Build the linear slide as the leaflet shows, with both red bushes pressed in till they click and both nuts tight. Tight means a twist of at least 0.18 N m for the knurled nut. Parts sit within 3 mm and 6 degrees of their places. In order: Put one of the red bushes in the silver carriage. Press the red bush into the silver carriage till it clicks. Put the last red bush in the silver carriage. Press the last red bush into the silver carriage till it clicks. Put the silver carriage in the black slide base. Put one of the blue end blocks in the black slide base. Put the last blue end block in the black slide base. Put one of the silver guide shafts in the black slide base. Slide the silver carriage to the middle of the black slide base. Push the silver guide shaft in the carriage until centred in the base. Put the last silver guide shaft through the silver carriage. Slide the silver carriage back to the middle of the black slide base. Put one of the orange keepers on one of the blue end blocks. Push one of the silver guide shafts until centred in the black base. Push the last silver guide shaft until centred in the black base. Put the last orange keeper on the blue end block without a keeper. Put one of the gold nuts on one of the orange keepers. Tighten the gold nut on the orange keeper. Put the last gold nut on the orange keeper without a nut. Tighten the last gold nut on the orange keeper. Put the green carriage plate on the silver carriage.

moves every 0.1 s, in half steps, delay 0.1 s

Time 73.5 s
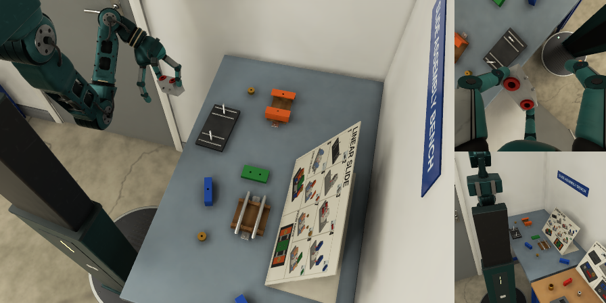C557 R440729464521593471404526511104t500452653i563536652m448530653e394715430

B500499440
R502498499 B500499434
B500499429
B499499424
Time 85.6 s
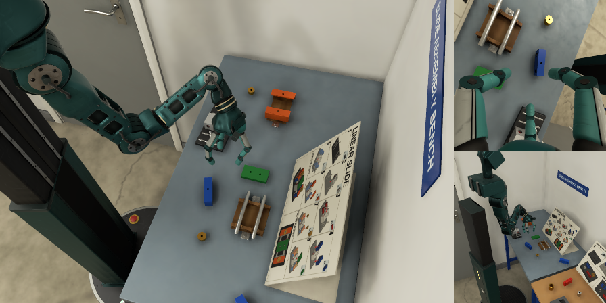C557 R484747404482589459409501542078t500456652i535520652m451528652e421713406

R513500383506534479500m506496500
R513502383506534479500i502501500m511494500
R513504383507534481500t500504500i495497499m505497500
R511506385508534482500t500514497i483490495m515491498
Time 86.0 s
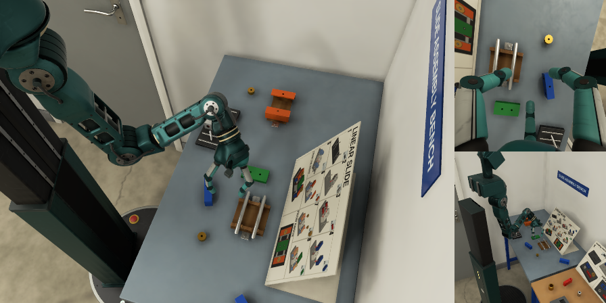C557 R487747379486594468423510563075t500456652i538522653m458524652e419714399

R513506383507534483500t500499500i501500500m502499500
R513508383507534483500m501499501
R513510383508536485500m497502501
R513512383510536484500
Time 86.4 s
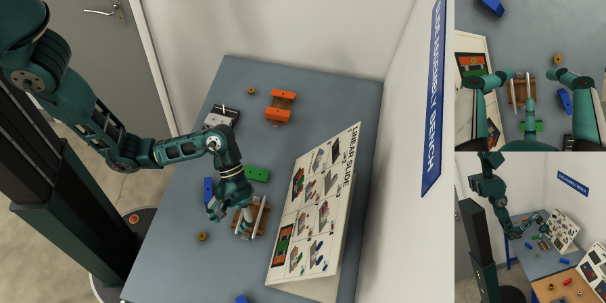C557 R489749356490597478443512581071t500456652i537522653m461522653e422713392

R515514383509536486500
R514516382509536486500
R514518385511536488500
R512522386511536488500
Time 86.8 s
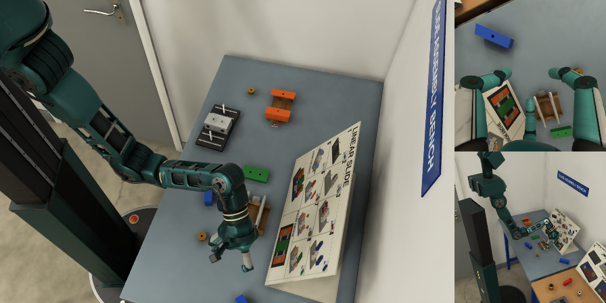C557 R492753332494599488467509594073t500455652i539522653m461522653e431710382

R514526388511536491500
R513530393511534491500
R512530407509530492500
R509530428509524495500
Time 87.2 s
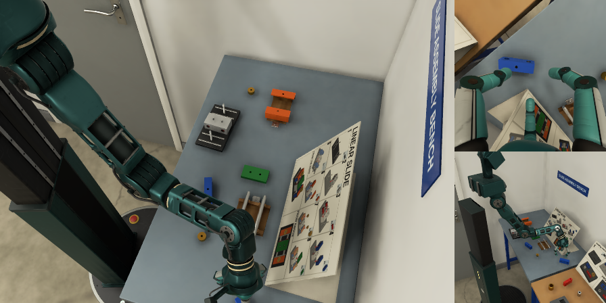C557 R494759310498600497491502600073t500455652i539522653m461522653e440701368

R506522452506518498500
R503510479
R502502496499502498500
hold
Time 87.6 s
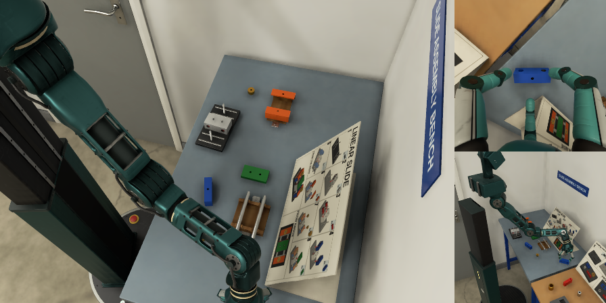C557 R495762304499600501499499600073t500455652i539522653m461522653e444696362

hold
hold
R500500500
hold
